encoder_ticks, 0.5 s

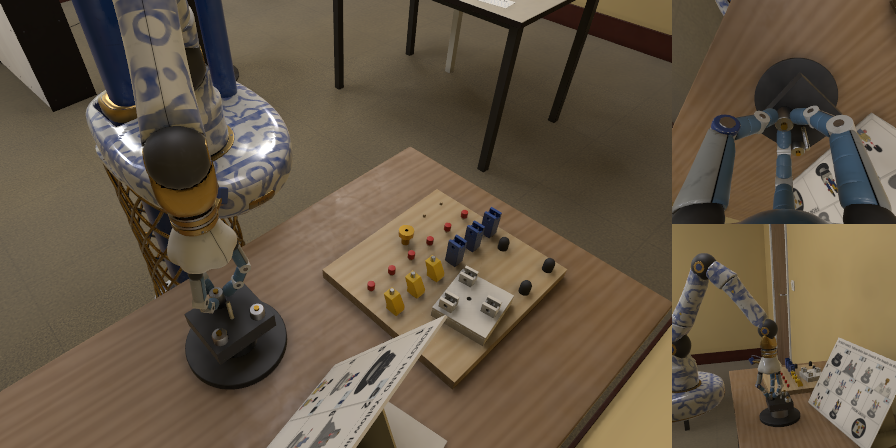R joints 21 20 -4 121 1 38 -38, 404 -163 103, 0 -1 -100, 98 20 -1, 17, tips 0 -16 145, 14 8 145, -14 8 145. Torso joints 571. Base. Camera 873 -322 704, -54 45 -71, 66 75 -2
2288,2276,2000,3429,2060,2485,1621,17,0,-16,145,14,8,145,-14,8,145,571,0,0,2048

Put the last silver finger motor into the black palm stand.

2289,2289,2001,3433,2061,2468,1620,2,0,-13,144,11,7,143,-11,7,144,571,0,0,2048
